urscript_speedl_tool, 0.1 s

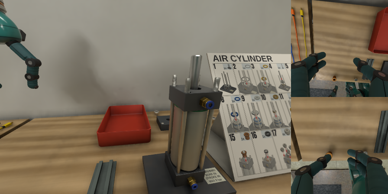R -261 131 61, 0 100 0, 99 0 17, 39, tips 0 -29 146, 12 27 147, -12 27 147. L -320 47 263, 0 100 1, 99 0 17, 68, tips 0 43 145, 12 -42 146, -12 -42 146. Base. Head -9 17. Camera 241, 0 30 96, 100 0 0

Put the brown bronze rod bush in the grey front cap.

speedl(in_tool([-0.085, -0.109, 0.092, 0.00, 0.00, 0.00]), a=5) # right
rq_move(174) # right
set_thumb([0.000, 0.000, 0.000]) # right
set_index([0.000, 0.000, 0.000]) # right
set_middle([0.000, 0.000, 0.000]) # right
speedl(in_tool([0.000, 0.000, 0.000, 0.00, 0.00, 0.00]), a=5) # left
rq_move(117) # left
set_thumb([0.000, 0.000, 0.000]) # left
set_index([0.000, 0.000, 0.000]) # left
set_middle([0.000, 0.000, 0.000]) # left
set_base([0.000, 0.000, 0.00])
set_head([0.00, 0.00])
